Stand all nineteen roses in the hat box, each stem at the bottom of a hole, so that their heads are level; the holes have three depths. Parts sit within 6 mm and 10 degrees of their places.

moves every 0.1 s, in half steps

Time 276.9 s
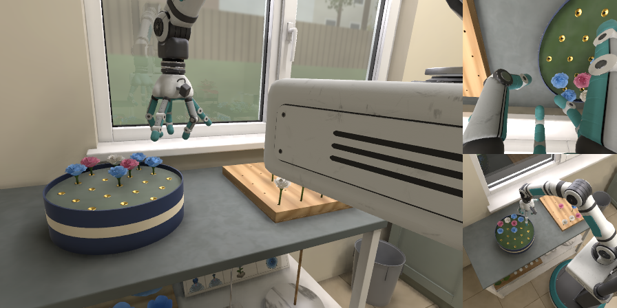C516 R466538425498600502411498546055t500464647i613463629m521529647r479529646l387463629e522414363

R596498513
R597496511
R596496513
R595498515
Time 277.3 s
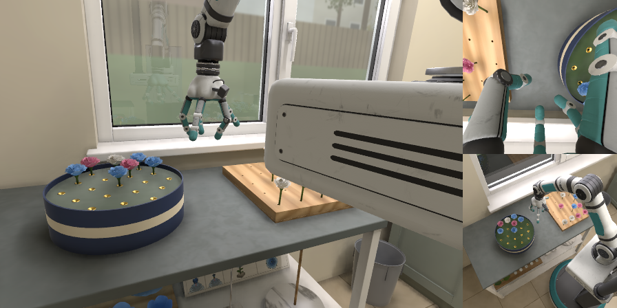C516 R486538428497600502411497546055t500464647i613463629m521529647r479529646l387463629e532408364

R593500514
R593500514500502500500
R597500511
R599498512500500500500
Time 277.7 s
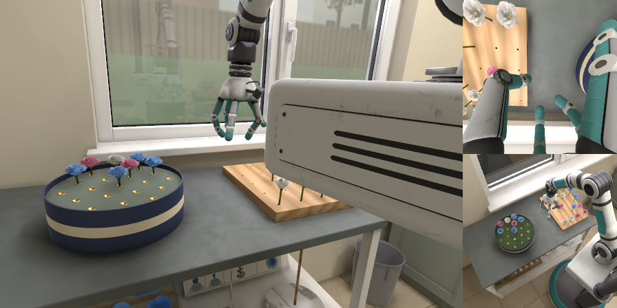C516 R507538431497600502412496547055t500464647i613463629m521529647r479529646l387463629e541405364

R599500515
R598502517500500500500
R596502513
R594500512500500500500
